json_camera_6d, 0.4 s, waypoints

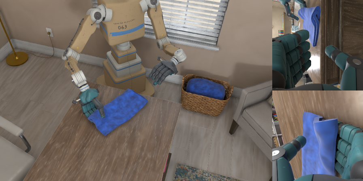R -236 154 1646, 45 88 12, -56 18 81, 53, tips 0 -43 181, 43 36 184, 14 36 184, -14 36 184, -43 36 184. L 143 -75 1855, -69 69 -22, 10 38 92, 37, tips 0 33 180, 43 -30 183, 14 -30 183, -14 -30 183, -43 -30 183. Camera 2145, 0 -68 -73
{"right": {"position": [-0.236, 0.154, 1.646], "rotation": [-0.693, 0.432, -0.577, -0.561, 0.178, 0.808], "gripper": 0.053, "thumb": [0.000, -0.043, 0.181], "index": [0.043, 0.036, 0.184], "middle": [0.014, 0.036, 0.184], "ring": [-0.014, 0.036, 0.184], "little": [-0.043, 0.036, 0.184]}, "left": {"position": [0.143, -0.075, 1.855], "rotation": [-0.719, -0.609, 0.334, 0.100, 0.384, 0.918], "gripper": 0.037, "thumb": [0.000, 0.033, 0.180], "index": [0.043, -0.030, 0.183], "middle": [0.014, -0.030, 0.183], "ring": [-0.014, -0.030, 0.183], "little": [-0.043, -0.030, 0.183]}}

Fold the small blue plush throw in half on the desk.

{"right": {"position": [-0.267, 0.120, 1.656], "rotation": [-0.693, 0.432, -0.578, -0.567, 0.170, 0.806], "gripper": 0.079, "thumb": [0.000, -0.053, 0.180], "index": [0.043, 0.050, 0.184], "middle": [0.014, 0.051, 0.184], "ring": [-0.014, 0.050, 0.183], "little": [-0.043, 0.056, 0.183]}, "left": {"position": [0.142, -0.074, 1.855], "rotation": [-0.719, -0.609, 0.334, 0.101, 0.384, 0.918], "gripper": 0.037, "thumb": [0.000, 0.033, 0.180], "index": [0.043, -0.030, 0.183], "middle": [0.014, -0.031, 0.183], "ring": [-0.014, -0.031, 0.183], "little": [-0.043, -0.030, 0.183]}}
